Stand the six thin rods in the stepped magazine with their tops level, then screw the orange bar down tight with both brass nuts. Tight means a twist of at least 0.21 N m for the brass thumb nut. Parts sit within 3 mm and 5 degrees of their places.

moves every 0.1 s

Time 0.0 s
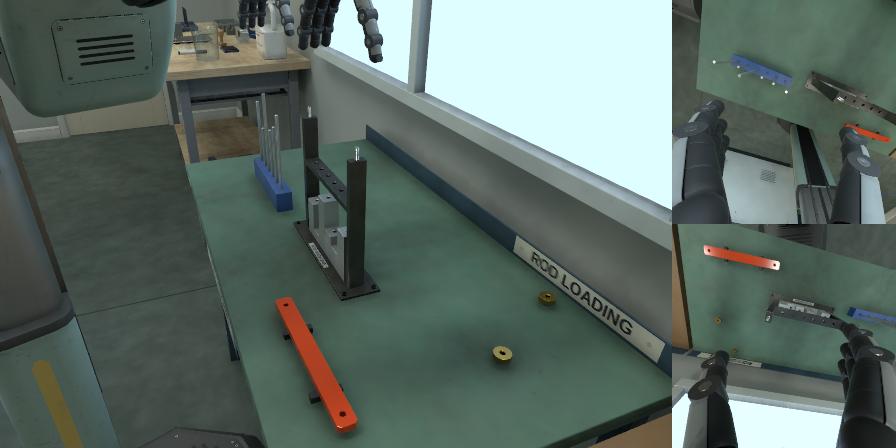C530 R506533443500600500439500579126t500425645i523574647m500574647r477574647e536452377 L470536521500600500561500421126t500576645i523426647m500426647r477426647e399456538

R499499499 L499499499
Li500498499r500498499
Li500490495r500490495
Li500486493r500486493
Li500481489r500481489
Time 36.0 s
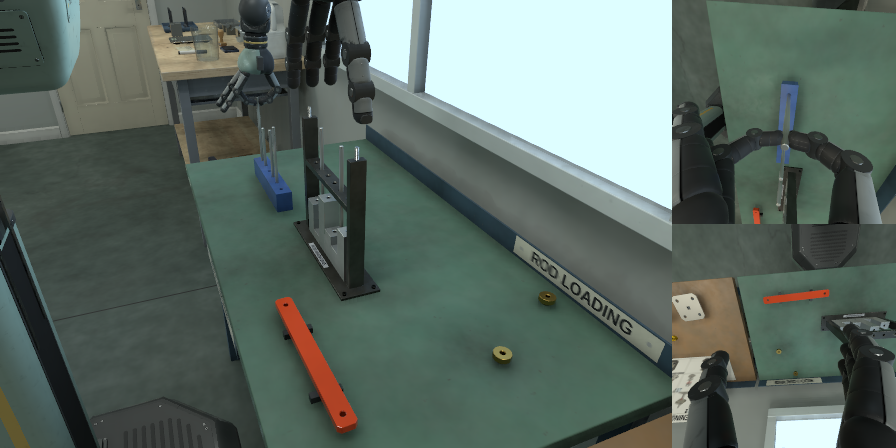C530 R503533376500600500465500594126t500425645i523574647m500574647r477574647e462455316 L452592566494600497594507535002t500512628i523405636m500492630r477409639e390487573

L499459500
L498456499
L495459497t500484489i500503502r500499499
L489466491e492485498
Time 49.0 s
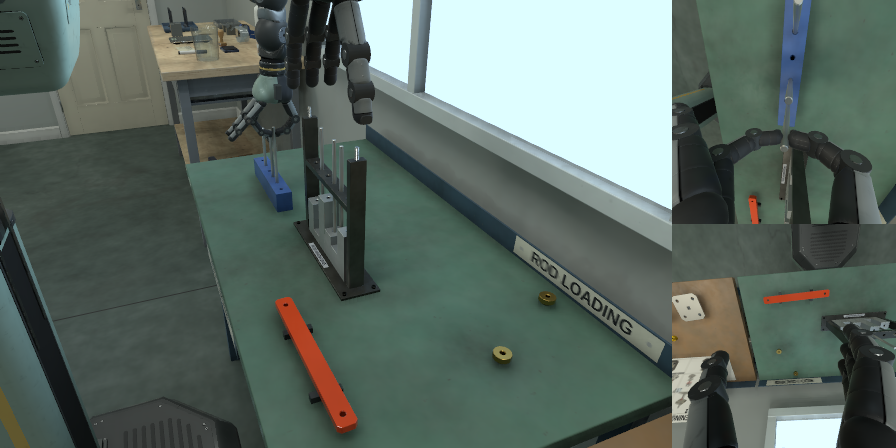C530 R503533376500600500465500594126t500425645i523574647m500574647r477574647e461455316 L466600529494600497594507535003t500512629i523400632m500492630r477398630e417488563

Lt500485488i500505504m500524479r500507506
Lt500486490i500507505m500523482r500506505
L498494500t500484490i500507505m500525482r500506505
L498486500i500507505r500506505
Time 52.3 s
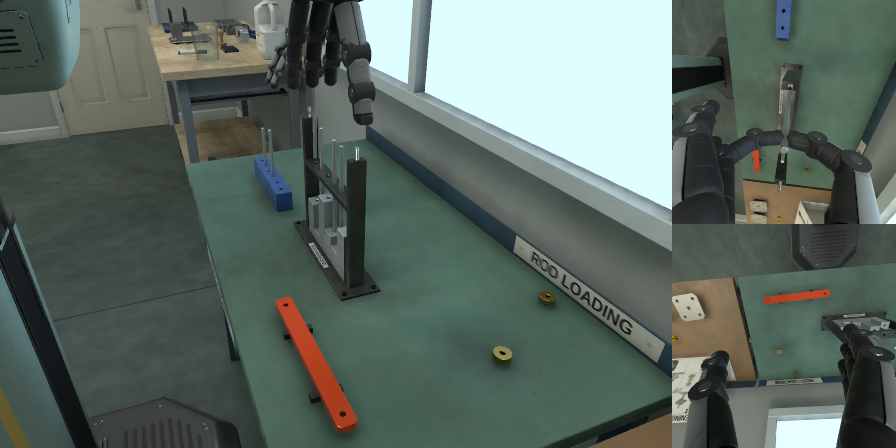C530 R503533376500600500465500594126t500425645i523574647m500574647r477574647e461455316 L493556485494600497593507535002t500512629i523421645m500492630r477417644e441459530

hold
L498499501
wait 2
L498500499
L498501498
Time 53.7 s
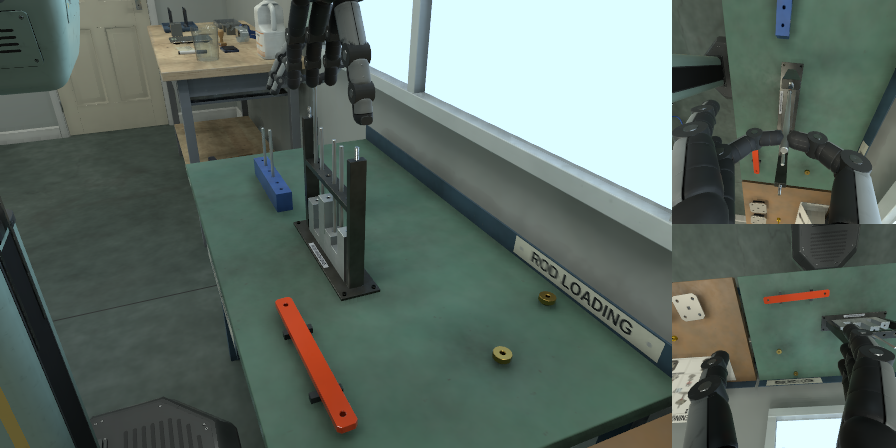C530 R503533376500600500465500594126t500425645i523574647m500574647r477574647e461455316 L493559484494600497593507535002t500512629i523421645m500492630r477417644e442461530

hold
hold
hold
L496510504
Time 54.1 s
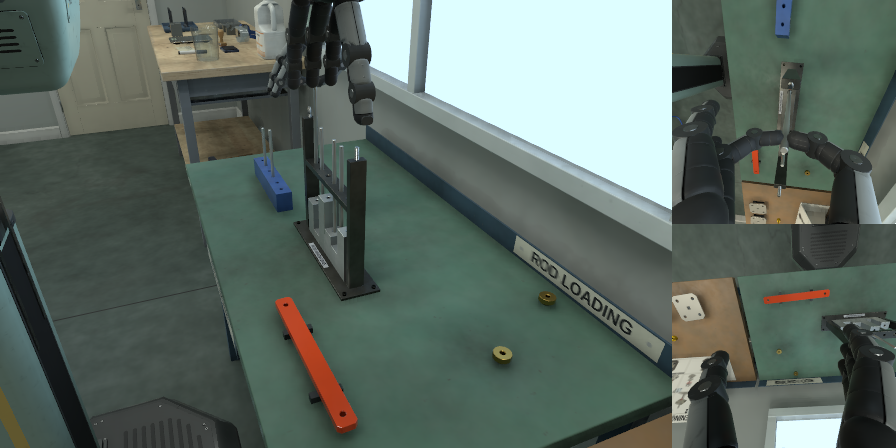C530 R503533376500600500465500594126t500425645i523574647m500574647r477574647e461455316 L494559484494600497593507535002t500512629i523421645m500492630r477417644e443461530

L494523507
L495532506
L497536504
L498531501
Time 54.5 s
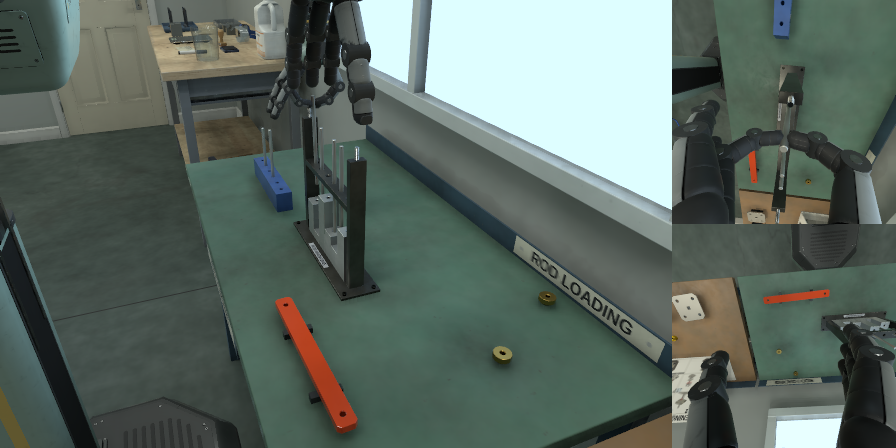C530 R503533376500600500465500594126t500425645i523574647m500574647r477574647e462455316 L492572486493600497593507535002t500512629i523421645m500492631r477418644e445469532

L498523500e507513496
L498512500e504505496
hold
hold
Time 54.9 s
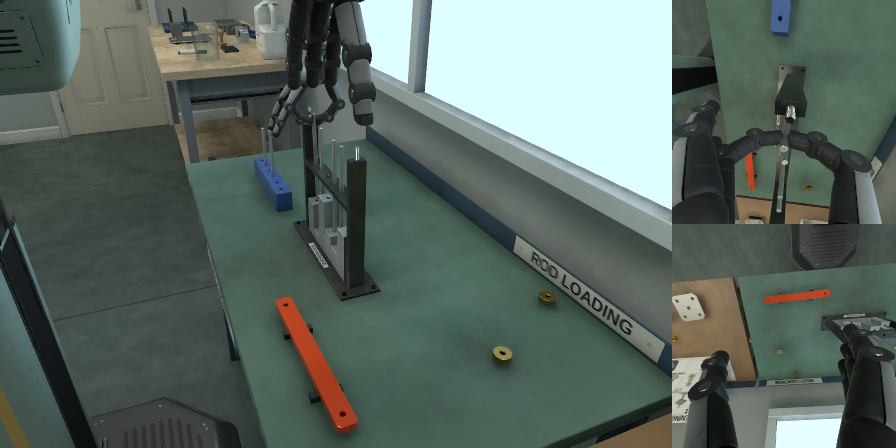C530 R503533376500600500465500594126t500425645i523574647m500574647r477574647e461455315 L492579486494600497593507535002t500512629i523421645m500492631r477418644e446472531

hold
L500500501
L501501500
L500501500
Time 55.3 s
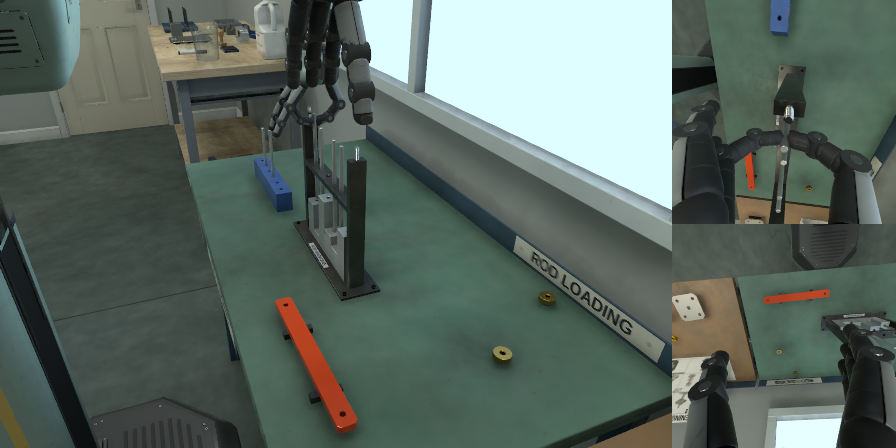C530 R503533376500600500465500594126t500425645i523574647m500574647r477574647e461455316 L493579486494600497593507535002t500512629i523421645m500492631r477418644e446473531

L500501501
L499502501
L499504501
L499505501
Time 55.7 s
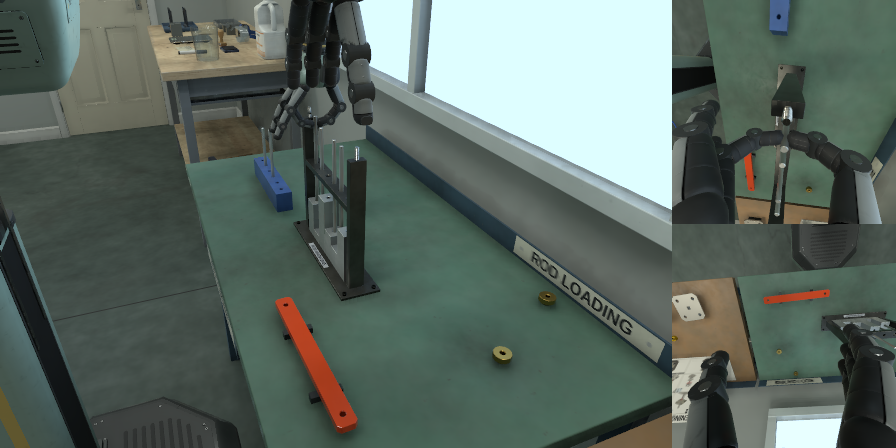C530 R503533376500600500465500594126t500425645i523574647m500574647r477574647e461455315 L493581486494600497593507535002t500512629i523421645m500492631r477418644e447474531

L498505501
L498504501
L498503501
hold
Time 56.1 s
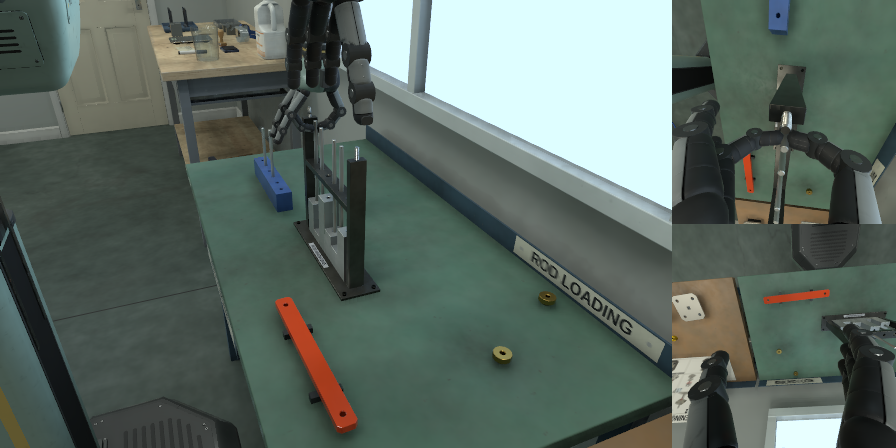C530 R503533376500600500465500594126t500425645i523574647m500574647r477574647e461455316 L493583486494600497593507535002t500512629i523422645m500492631r477418644e447475531

hold
hold
L499500500t500492495m500514491
L499501500t500500499m500501500
Lt500501500m500499500
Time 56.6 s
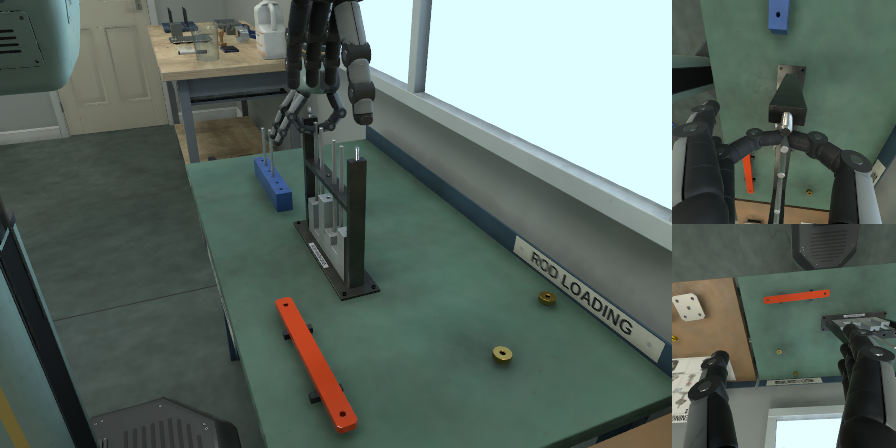C530 R503533376500600500465500594126t500425645i523574647m500574647r477574647e461455316 L493584486494600497593507535003t500513629i523422645m500492631r477418644e448475530

Lt500501500
Lt500501500
L498498501t500501500m500499500
L499489501t500505500i500498499m500495500r500499499
L499478502t500509500i500488493m500490499r500490493
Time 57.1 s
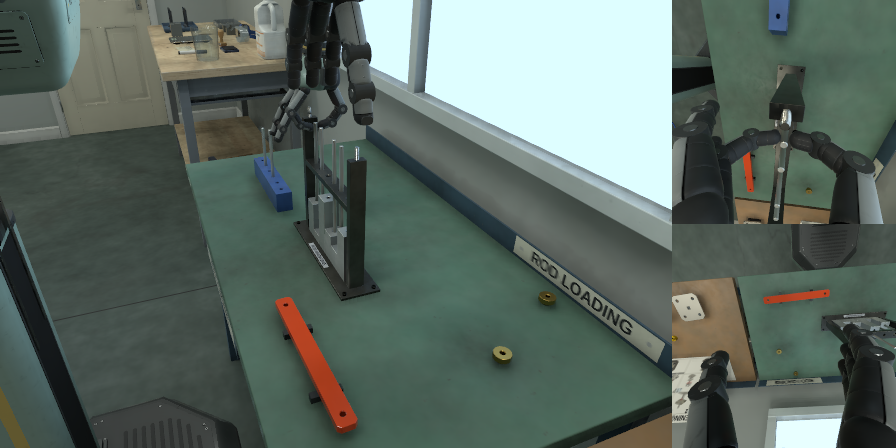C530 R503533376500600500465500594126t500425645i523574647m500574647r477574647e461455316 L493581486494600497593507535011t500516629i523420645m500488631r477417643e447474531

L496466504t500507500i500486492m500492500r500485490
L492461509t500502500i500486492m500496500r500487491
L484473522i500487491r500490493
L476490536i500490492r500493495
